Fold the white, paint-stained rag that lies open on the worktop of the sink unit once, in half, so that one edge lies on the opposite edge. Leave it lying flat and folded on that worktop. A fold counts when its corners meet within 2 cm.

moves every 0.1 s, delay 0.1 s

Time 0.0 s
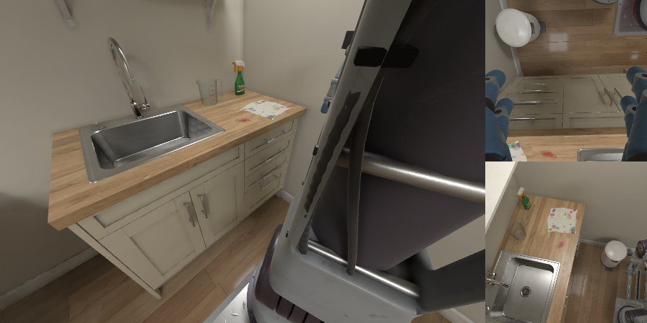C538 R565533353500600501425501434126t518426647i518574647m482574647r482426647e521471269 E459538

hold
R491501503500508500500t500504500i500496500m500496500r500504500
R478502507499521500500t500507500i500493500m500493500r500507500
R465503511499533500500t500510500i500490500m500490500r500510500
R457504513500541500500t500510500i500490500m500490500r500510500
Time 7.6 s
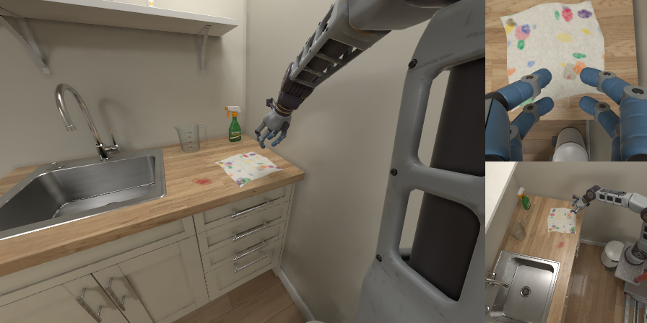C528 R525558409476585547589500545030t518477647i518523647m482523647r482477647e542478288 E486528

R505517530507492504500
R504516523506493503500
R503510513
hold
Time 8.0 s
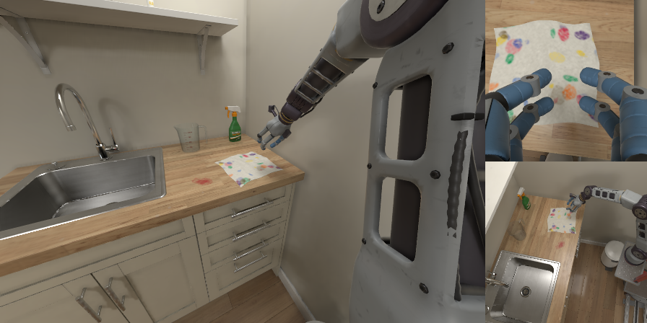C528 R527565421467579551584500555030t518477647i518523647m482523647r482477647e544482300 E486528

hold
R500500500500500501500
hold
hold
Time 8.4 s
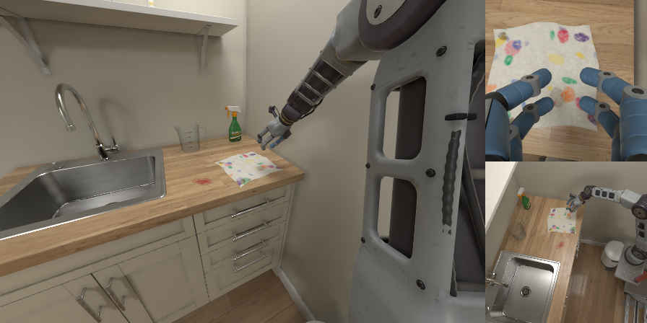C528 R527565421466579551583500555030t518477647i518523647m482523647r482477647e545482301 E486528

hold
hold
R499500500
hold
R499500500
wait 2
R495502511
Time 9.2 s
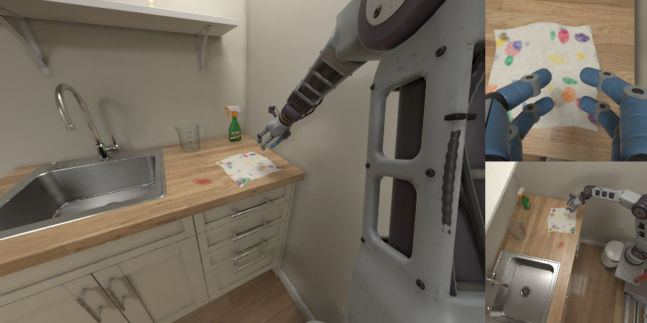C528 R527565421466579551583500555030t518477647i518523647m482523647r482477647e545482301 E486528

R491505523500500499500
R486509533499500499500
R484509538499500499500
R483512543
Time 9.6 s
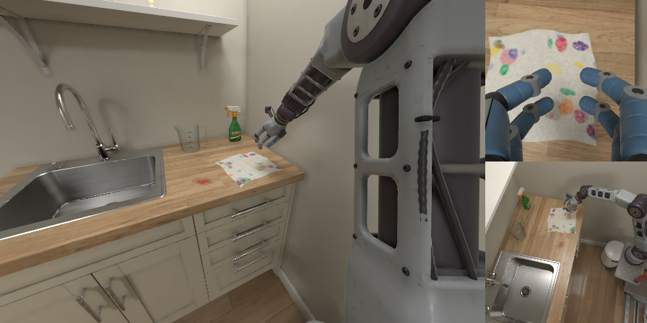C528 R523567431467579551583500555030t518477647i518523647m482523647r482477647e543488312 E486528

R482512545499500499500
R482514544
R482516542499501499500
R485517538499501499500
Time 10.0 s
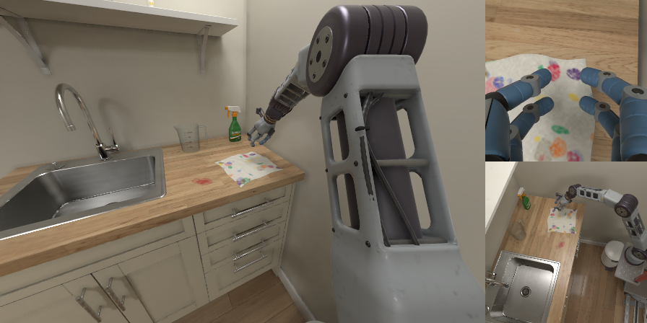C528 R515572449467581549583500555030t518477647i518523647m482523647r482477647e539499329 E486528

R487519534
R489519527499500499500
R491520521
R494518513
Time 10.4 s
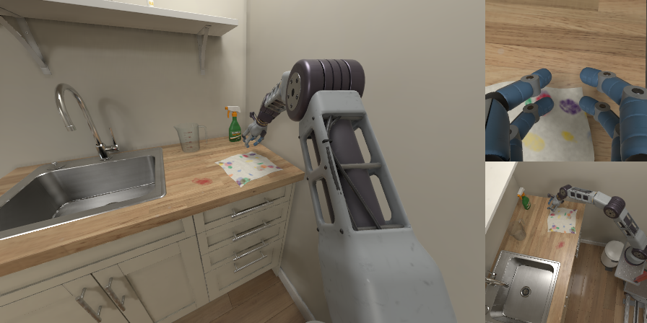C528 R510580462469583547584500555030t518477647i518523647m482523647r482477647e536511341 E486528

R497517507500500500500
R499510503
hold
hold
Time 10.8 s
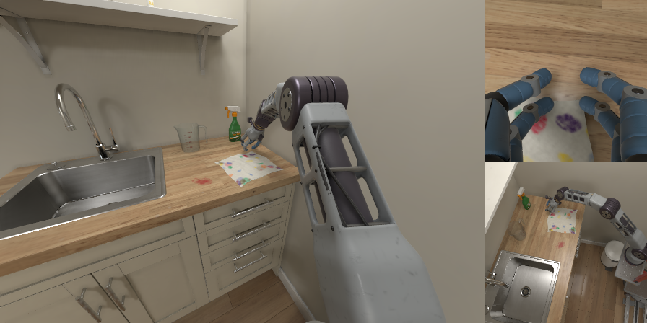C528 R509586465469583547584500555030t518477647i518523647m482523647r482477647e536514343 E486528

hold
R501502498
R501503497
R501504496
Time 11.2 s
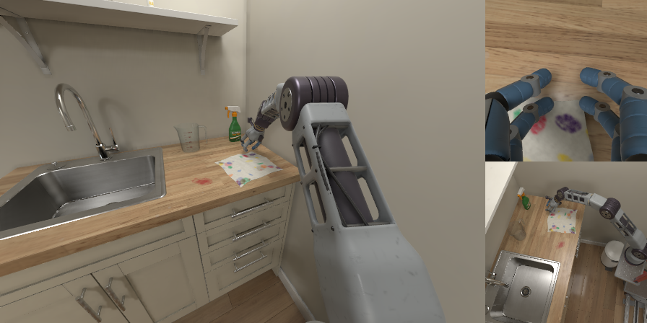C528 R509586464469583547584500555030t518477647i518523647m482523647r482477647e536514343 E486528

R501505496
R501505497
R501505499
R500506500
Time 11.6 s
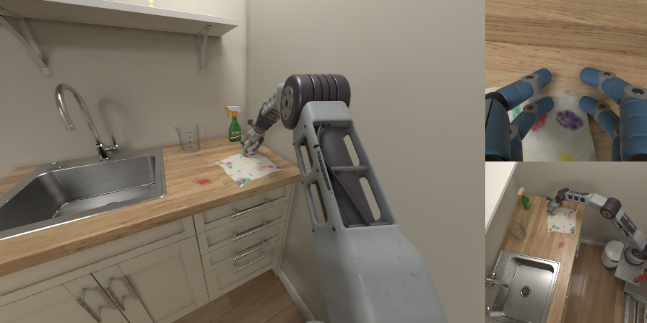C528 R509588463469583547584500555030t518477647i518523647m482523647r482477647e536513343 E486528

R500506500
R500506500
R500500500
hold
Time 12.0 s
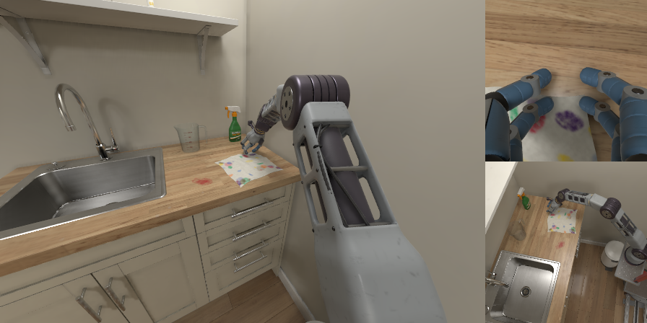C528 R510589463469583547584500555030t518477647i518523647m482523646r482477647e536513343 E486528

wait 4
R499501500
hold
hold
R500501500499499500500
hold
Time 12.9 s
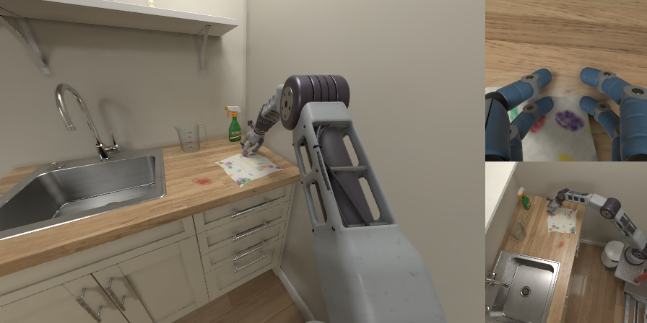C528 R509589463469583547584500555030t518477647i518523647m482523647r482477647e536513343 E486528

R500501500500500500500m500499500
hold
hold
Rt500502500i500498500m500498500r500502500
R499501499t500506500i500495500m500495500r500505500
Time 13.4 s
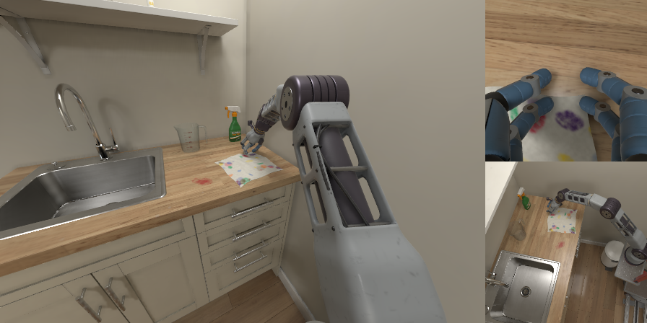C528 R509589463469583547583500555030t518477647i518523647m482523647r482477647e536514343 E486528

R498501499
R497501499t500506500i500495500m500495500r500505500
R497501499t500506500i500495500m500495500r500505500
R497501498t500506500i500495500m500495500r500505500
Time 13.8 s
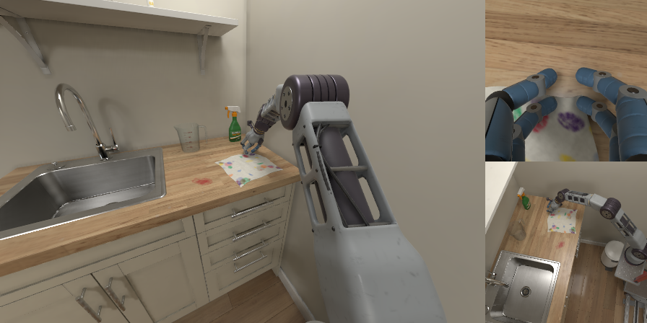C528 R509589463469583547583500555016t518485647i518517647m482519647r482482647e536513343 E486528

R497501498t500506500i500495500m500495500r500505500
R497501498t500506500i500495500m500495500r500505500
R497501498t500506500i500495500m500495500r500505500
R497501499t500506500i500494500m500494500r500506500
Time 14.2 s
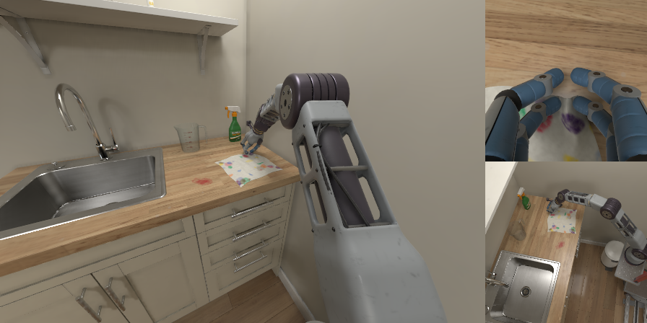C528 R508589462469583547583500555003t518492647i518512647m482514647r482488647e535513342 E486528

R497502499t500506500i500494500m500494500r500506500
Rt500506500i500494500m500494500r500506500
Ri500493500m500494500r500506500
Rt500504499i500492499m500494500r500506500
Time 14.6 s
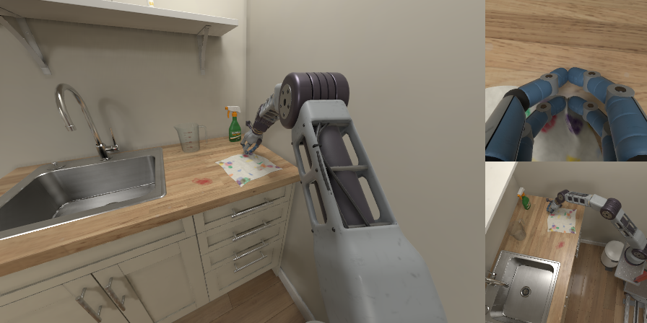C528 R507589462469583547583500555000t518496648i518509648m482509647r482492647e535512342 E486528

Ri500491498m500493499r500507499
Rm500492498r500508498
Rt500508496i500489495m500491496r500509496
Rt500516492i500477488m500479489r500522489
Rt500525485i500464477m500466479r500534478
Rt500531479i500457468m500459470r500541469
Rm500459470
Rr500541470
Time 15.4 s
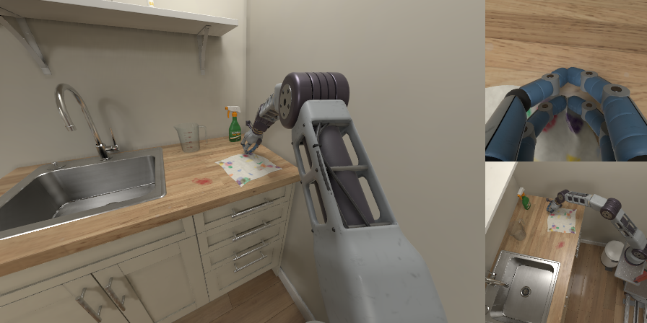C528 R507589462469583547583500555000t518498647i518507649m482508648r482493648e535512342 E486528

R500500500t500529480
R499495500m500459471
R498487499
R493477497
R488469494
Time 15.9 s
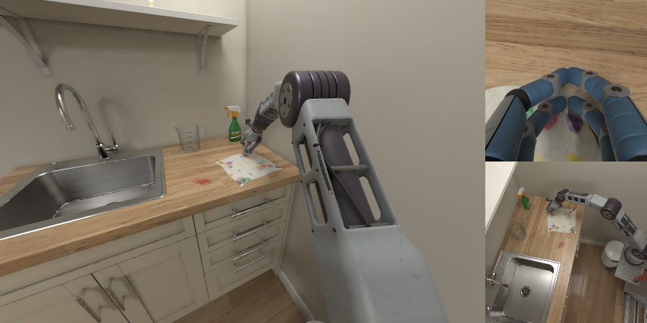C528 R506586461469583547583500555000t518498647i518507649m482508648r482494648e535512341 E486528

R481467491
R475468488
R468476485
R465482482
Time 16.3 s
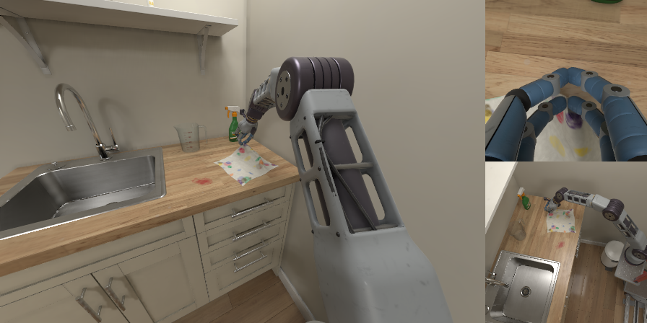C528 R496572456469583547583500555000t518498647i518507649m482508648r482494648e531505335 E486528

R462491481
R461497480
R463506482
R467511483
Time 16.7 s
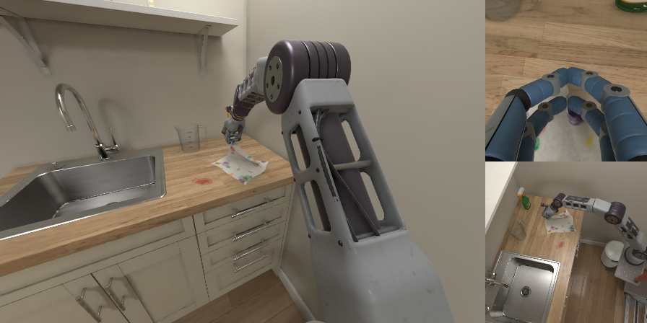C528 R482570449469583547583500555000t518498647i518507649m482508648r482494648e526502331 E486528

R477512489
hold
R499501499
hold
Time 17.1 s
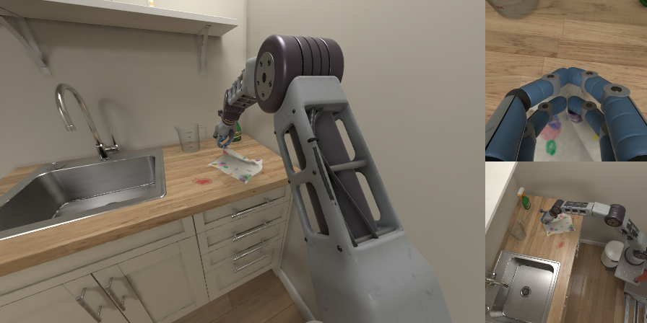C528 R475573445469583547583500555000t518498647i518507649m482508648r482494648e522501328 E486528

hold
hold
hold
hold
R500500501
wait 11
R493510496
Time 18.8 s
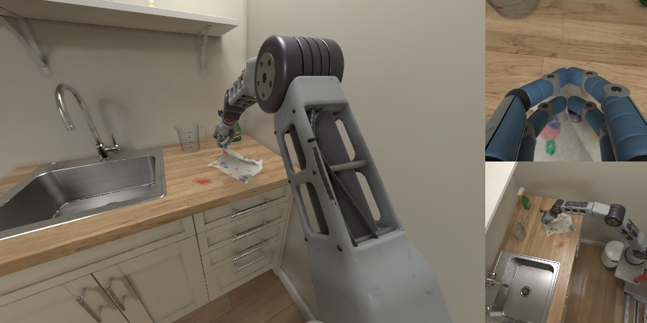C528 R475573445469583547583500555000t518498647i518507649m482508648r482494648e522501328 E486528

R487520492
R486527491
R491526494
R494524498
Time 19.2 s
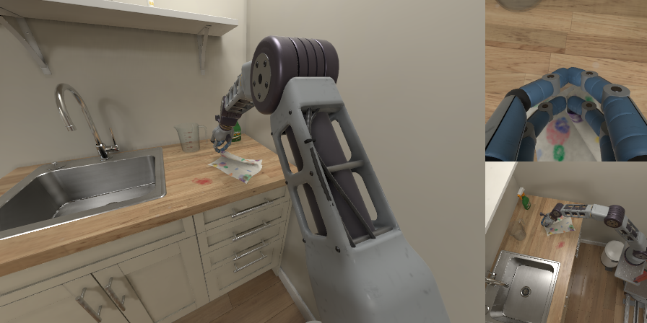C528 R471580443469583547583500555000t518498647i518507649m482508648r482494648e520502328 E486528

R497519499
R499510499
hold
R500500500
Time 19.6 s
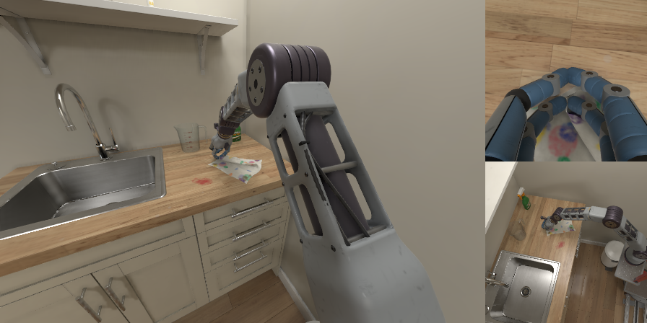C528 R469588442469583547583500555000t518498647i518507649m482508648r482494648e518503330 E486528

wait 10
Rt500524484i500463474m500464476r500535476
Rt500505494i500484489m500484490r500515490
R500499500t500486499i500508497m500507498r500491498
Rt500484499i500516498m500515499r500484499
Rt500483501i500517501m500517500r500482500
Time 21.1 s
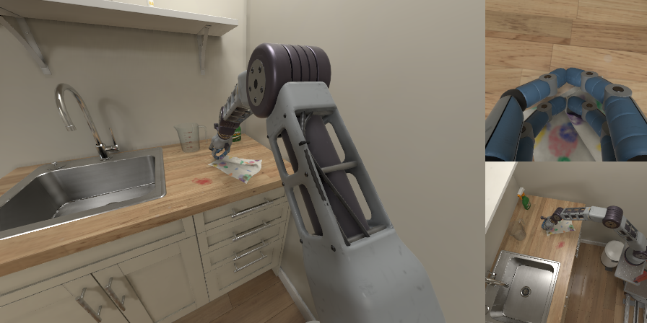C528 R469587442469583547583500555000t518491646i518507645m482509646r482491646e518503330 E486528

R500498500m500513501r500487501
R500493500m500505500r500495500
R502486500500500499500i500502500
R507478498m500499500r500501500
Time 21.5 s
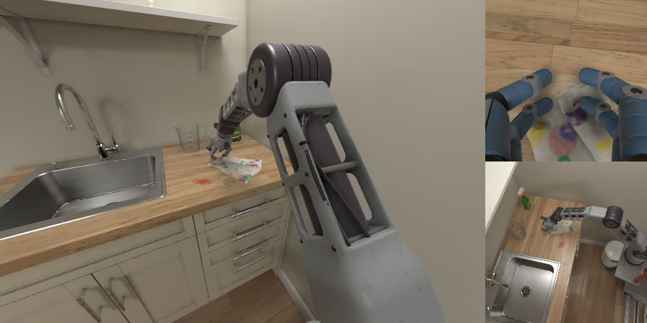C528 R469586442469583547583500555029t518478647i518522647m482524646r482476646e519503329 E486528

R513472497499500499500
R525471494497501499500
R535473492496502498500
R545479489496502497500
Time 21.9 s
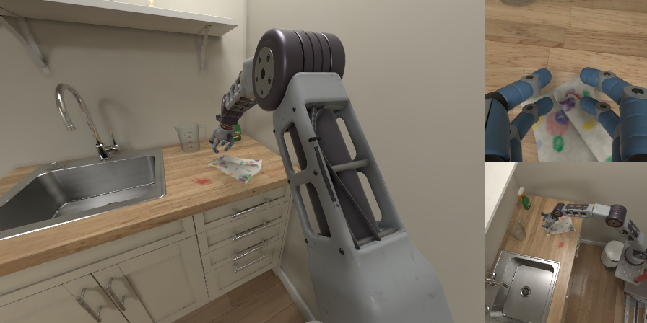C528 R475576441470584545584500555030t518477647i518523647m482523646r482477646e522499326 E486528

R548486488496502497500
R551492487496502498500
R551496487496501498500
R551500487497501498500
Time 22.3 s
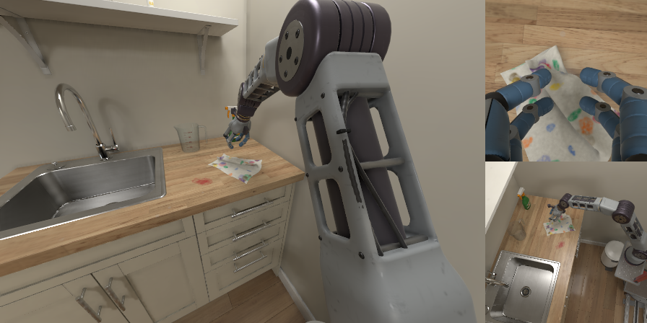C528 R494569436475587542585500552030t518477647i518523647m482523646r482477646e530493320 E486528

R549503487497501498500
R545504488
R540504490498501499500
R534504491
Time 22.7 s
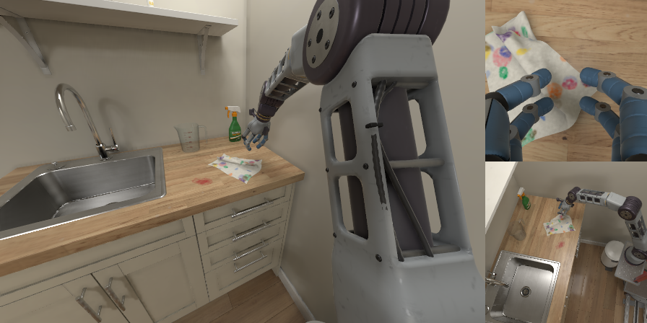C528 R516570430477589539586500551030t518477647i518523647m482523646r482477646e539489315 E486528

R528504492499500499500
R516503495
R506502499
hold
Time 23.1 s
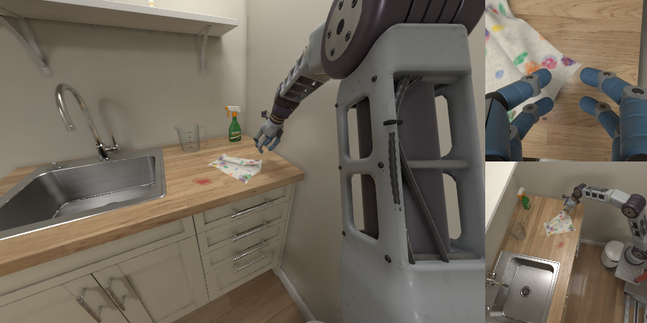C528 R526572427478590538586500551030t518477647i518523647m482523646r482477646e542488314 E486528

hold
R487500503500498500500t500498500i500502500m500501500r500499500
R474500507501496501500t500495500i500505500m500505500r500495500
R461501510502495502500t500493500i500507500m500507500r500493500
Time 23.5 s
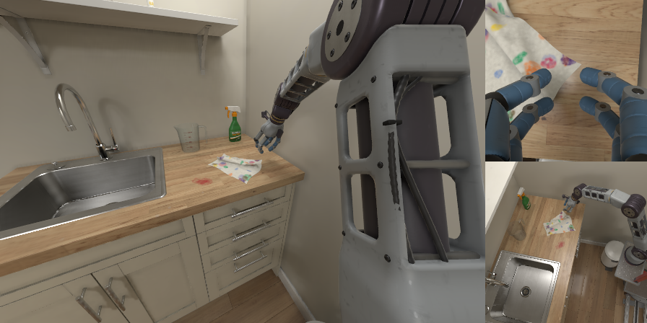C528 R524572428477590538585500552030t518477647i518523647m482523646r482477646e541489314 E486528

R455501512503494502500
R450504513503493502500
R449504514503492502500
R449506513503491502500
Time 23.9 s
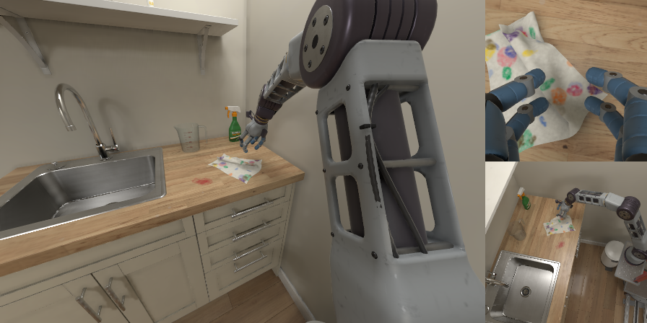C528 R506573433472588538581500559044t518470647i518530647m482530646r482470646e536492319 E486528

R449507513503491503500
R453509512503491503500
R457510511503491503500
R463510509502492503500
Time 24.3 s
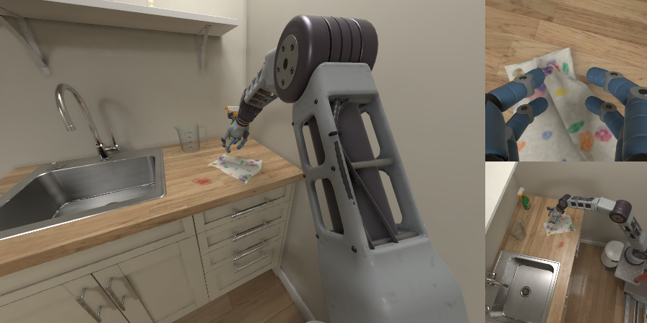C528 R483576439464585537572500570044t518470647i518530647m482530646r482470646e526499327 E486528

R469510508502493503500
R476509507502495502500
R481508505501497502500
R489504503501498501500
